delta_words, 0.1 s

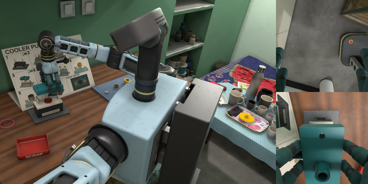R -330 657 994, 0 100 1, 59 1 -81, 52, tips 19 -34 131, 19 35 131, -19 35 131, -19 -34 131. L -401 591 312, 0 100 0, 44 0 90, 112, tips 19 66 131, 19 -66 131, -19 -66 131, -19 66 131. Base. Camera 811, 6 55 84, 99 -11 0

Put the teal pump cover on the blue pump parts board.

R right 44 up 4 away 20 tipaway 0 close 15t500514498i500480496m500480496r500521495 L right 0 B500500500
